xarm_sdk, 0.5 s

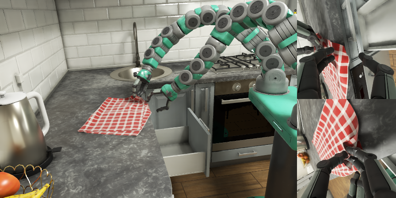R 802 -91 894, 40 51 -76, -42 -64 -64, 0, tips 0 -6 146, 12 7 147, -12 4 148. L 702 -73 845, 76 -13 -64, -63 11 -77, 60, tips 0 39 145, 12 -38 147, -12 -38 147. Camera 598 1084 1324, 11 -93 -36, -99 -9 -6
right.set_servo_cartesian([802.0, -90.6, 894.4, -139.9, -2.6, -35.2])
right.set_gripper_position(0)
right.move_thumb(0.0, -5.5, 145.8)
right.move_index(11.5, 6.6, 146.5)
right.move_middle(-11.5, 3.6, 148.3)
left.set_servo_cartesian([702.4, -73.2, 845.1, -130.0, 0.0, -99.6])
left.set_gripper_position(405)
left.move_thumb(0.0, 39.2, 145.1)
left.move_index(11.5, -38.3, 146.5)
left.move_middle(-11.5, -37.7, 146.6)

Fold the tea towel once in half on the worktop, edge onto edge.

right.set_servo_cartesian([801.8, -89.5, 868.4, -142.9, -3.0, -30.8])
right.move_thumb(0.0, 0.6, 143.7)
right.move_index(11.5, 2.6, 145.7)
right.move_middle(-11.5, -4.7, 144.5)
left.set_servo_cartesian([701.8, -74.0, 842.8, -129.9, 0.0, -99.6])
left.set_gripper_position(401)
left.move_thumb(0.0, 38.7, 145.4)
left.move_index(11.5, -38.0, 147.0)
left.move_middle(-11.5, -37.5, 146.5)
